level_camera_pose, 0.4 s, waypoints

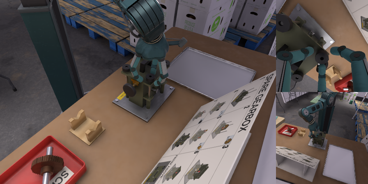R 44 406 479, 0 100 0, -35 0 -94, 46, tips 0 -31 152, 27 15 152, -27 16 152. Base. Camera 571, 1 70 71, 100 -1 0
R511601370500600500465500406046t500500500i500500500m500500500 B500500500

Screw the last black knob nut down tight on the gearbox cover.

R511601370500600500481500402046m499501500
